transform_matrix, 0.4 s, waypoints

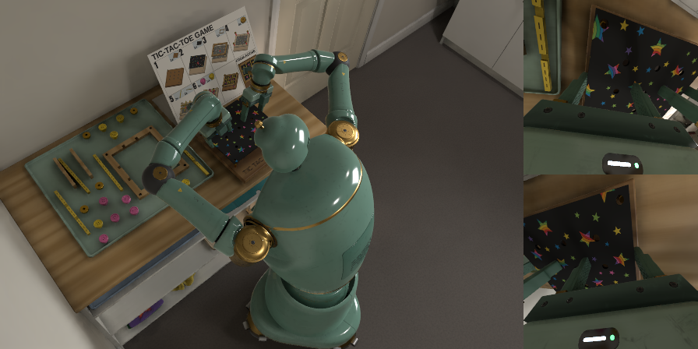R 495 -210 71, 3 23 -97, -13 -96 -23, 77. L 516 -56 74, -3 -23 -97, -13 -96 23, 77. Base. Camera -136 663 1386, 29 -44 -85, -79 -61 5
right matrix: 0.991 -0.131 0.029 0.495 -0.134 -0.964 0.230 -0.210 -0.002 -0.232 -0.973 0.071; gripper: 0.077
left matrix: 0.991 -0.128 -0.029 0.516 -0.131 -0.965 -0.229 -0.056 0.001 0.231 -0.973 0.074; gripper: 0.077
base: 0.000 0.000 0.000

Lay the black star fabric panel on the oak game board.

right matrix: 0.992 -0.124 0.029 0.494 -0.128 -0.962 0.242 -0.208 -0.002 -0.244 -0.970 0.072; gripper: 0.075
left matrix: 0.992 -0.125 -0.031 0.514 -0.129 -0.961 -0.245 -0.063 0.001 0.247 -0.969 0.074; gripper: 0.075
